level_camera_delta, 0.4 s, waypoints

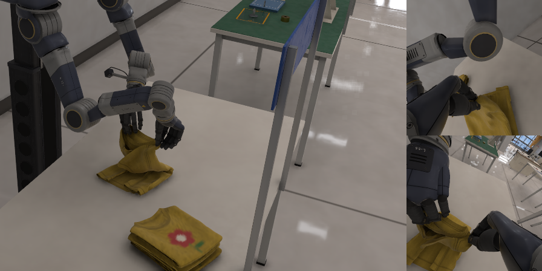R -44 892 1473, -23 97 -2, 55 14 83, 0, tips 17 44 125, 18 51 125, 4 51 127, -12 47 121, -28 49 109. L -153 896 1541, 10 97 -20, 20 18 96, 0, tips 15 -41 126, 20 -52 126, 6 -50 127, -13 -47 122, -28 -49 109. Base. Camera 1051, 5 50 86, 99 -11 0

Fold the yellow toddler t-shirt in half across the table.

R514483518502501498500t501526488i502485494m501489494r500500500l500500500 L515481524503501500500t504469487i499519492m499511494r500501500l500499500 B500500500
